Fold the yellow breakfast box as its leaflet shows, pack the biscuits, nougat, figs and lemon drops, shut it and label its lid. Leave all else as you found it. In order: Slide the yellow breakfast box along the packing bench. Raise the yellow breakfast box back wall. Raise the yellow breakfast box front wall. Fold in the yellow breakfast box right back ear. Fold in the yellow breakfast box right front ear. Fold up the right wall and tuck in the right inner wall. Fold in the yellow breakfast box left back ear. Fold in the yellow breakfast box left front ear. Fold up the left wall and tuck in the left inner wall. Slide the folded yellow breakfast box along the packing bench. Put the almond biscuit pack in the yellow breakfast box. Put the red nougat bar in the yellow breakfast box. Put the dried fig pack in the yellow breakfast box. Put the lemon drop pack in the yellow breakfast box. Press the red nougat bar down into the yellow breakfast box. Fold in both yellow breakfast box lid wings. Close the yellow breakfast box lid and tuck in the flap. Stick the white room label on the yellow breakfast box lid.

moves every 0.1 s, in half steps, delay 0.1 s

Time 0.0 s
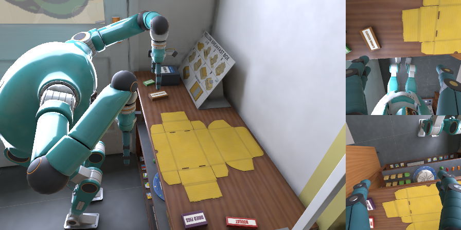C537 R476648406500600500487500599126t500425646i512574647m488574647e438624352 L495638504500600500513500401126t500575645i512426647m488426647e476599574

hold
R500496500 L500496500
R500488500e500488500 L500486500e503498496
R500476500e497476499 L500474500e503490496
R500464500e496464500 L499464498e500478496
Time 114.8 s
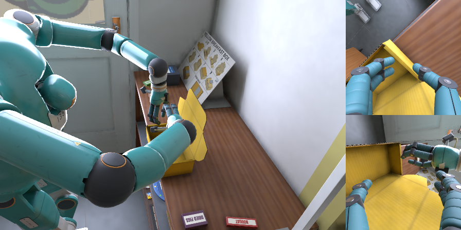C537 R512645431489557581485418556125t500428645i512571647m488570647e481589324 L502663464507600502541495591035t500527645i512475646m488474646e443603514

R490482442e478486449 L515506498494406499500
R490480442e475484452 L513520499496426499500
R490482442e474484454 L509542498496450499500
R489480444e472484456 L504556499498476500500
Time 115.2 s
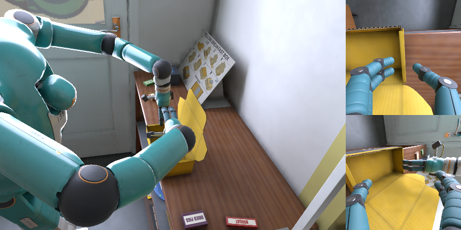C537 R510639418489557581485418555125t500428646i512571647m488570647e476585313 L506665464507600502480499598036t500527645i512474646m488474646e444606511

R490486450e475488461 L498564500
R495490470 L500538500
L498518500500500500500
R500502500
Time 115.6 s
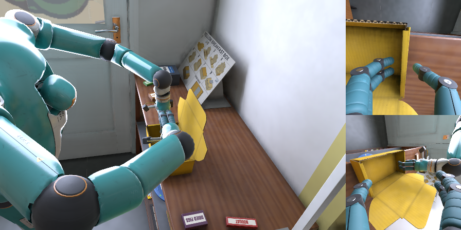C537 R508636409489557581485418555125t500428646i512571647m488570647e471582305 L506675464507600502474500597036t500527645i512474646m488474646e443612508

hold
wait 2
L498502500
L496504501
hold
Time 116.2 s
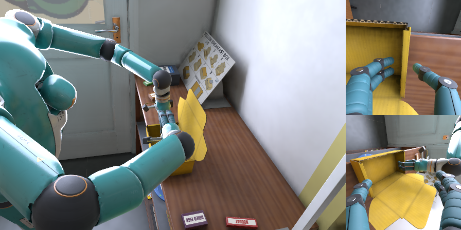C537 R508636409489557581485418555125t500428646i512571647m488570647e471582305 L506675463507600502474500597036t500527645i512474646m488474646e443612508

L498502500
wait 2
Lt500495500i500505500m500504500
hold
Lm500504500
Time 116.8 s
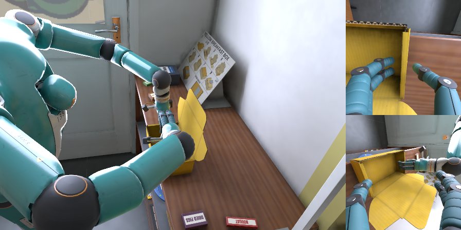C537 R508636409488557581485418555125t500428646i512571647m488570647e471582305 L505675463507600502474500597032t500525645i512476647m488476646e443612509

Lt500496500i500505500m500504500
Lt500496500i500505500m500504500
Lt500496500i500505500m500504500
Lt500496500i500505500m500504500
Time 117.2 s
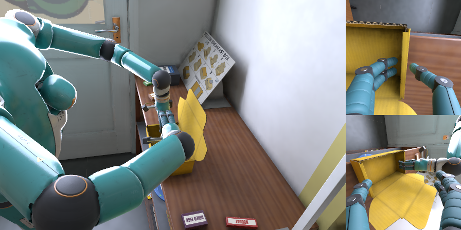C537 R508636409488557581485418555125t500428646i512571647m488570647e471582305 L505675463507600502474500597022t500520645i512482647m488480646e443612509

Lt500496500i500505500m500504500
Lt500496500i500505500m500504500
Lt500496500i500505500m500504500
Lt500496500i500505500m500504500
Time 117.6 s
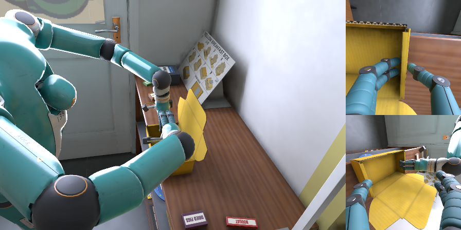C537 R508636409488557581485418555125t500428646i512571647m488570647e471582305 L505675463507600502474500597012t500515645i512487647m488485646e443612509

Lt500496500i500505500m500504500
Lt500501500i500500499m500504500
Lt500501500i500500499m500504500
Lt500499499i500502499m500499500
Lt500493498i500506499m500502499
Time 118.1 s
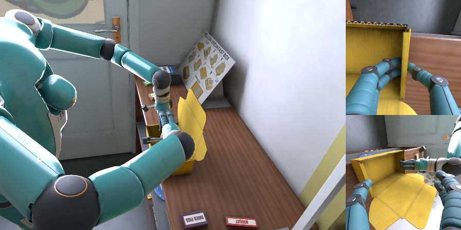C537 R508636409488557581485418555125t500428646i512571647m488570647e471582305 L505675463507600502474500597009t500514646i512488646m488489647e443612509

L503502513t500489496i500509498m500505498
L510502535t500488495i500510496m500507497
L516502551t500490496m500508497
L517504554500502500500
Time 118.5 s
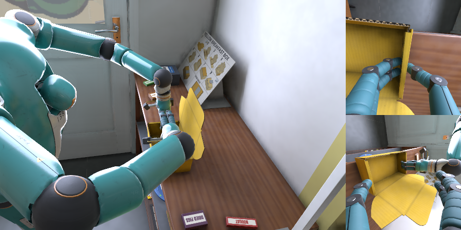C537 R508636409488557581485418555125t500428646i512571647m488570647e471582305 L507675468507600502474500597005t500512645i512490647m488489646e442611510

L516504551
L514502551500502500500
L514500551
L515500549
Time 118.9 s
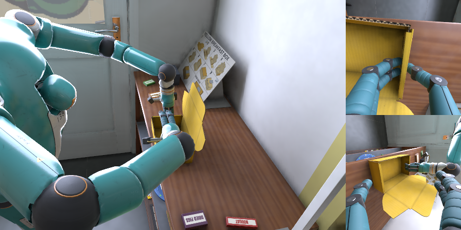C537 R508637409488557581485418555125t500428646i512571647m488570647e471582305 L510675480507600502476500597005t500512645i512490646m488489646e441610513

L513500547500502500500
L512500542
L509500529
L505500514
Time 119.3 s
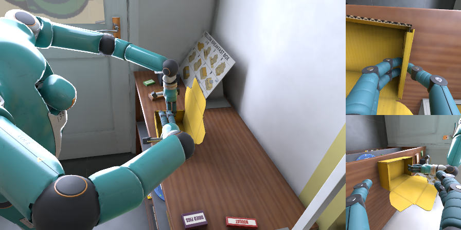C537 R508636409488557581485418555125t500428646i512571647m488570647e471582305 L513675489507600501477500597005t500512645i512491646m488489646e440609515

hold
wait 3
L500498500
hold
L502498500
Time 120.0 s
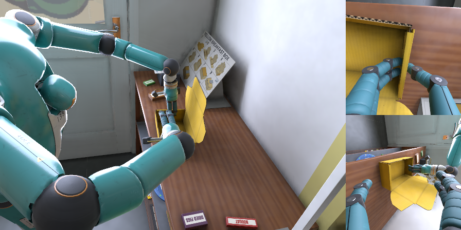C537 R508636409488557581485418555125t500428646i512571647m488570647e471582305 L513675490507600502477500597005t500512645i512491646m488489646e440608515

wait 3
Lt500495498i500504498m500504498
Lt500501500i500501500m500501500
Lt500502500i500498500m500498500
Lt500503500i500497500m500497500
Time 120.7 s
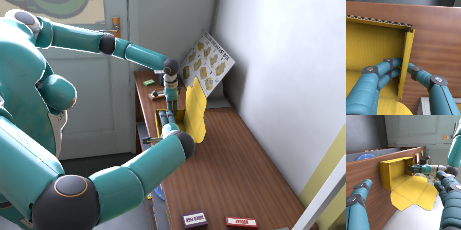C537 R508636409488557581485418555125t500428646i512571647m488570647e471582305 L514675490507600502477500597006t500513645i512490646m488488646e440608515

Lt500503500i500496500m500496500
Lt500507500i500491500m500492500
Lt500514500i500484500m500486500
Lt500512500
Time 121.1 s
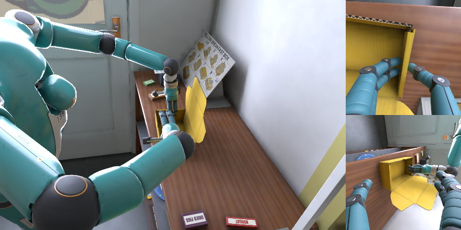C537 R508636409488557581485418555125t500428646i512571647m488570647e471582305 L514675490507600502477500597015t500517645i512486647m488484646e440608515

hold
hold
hold
hold
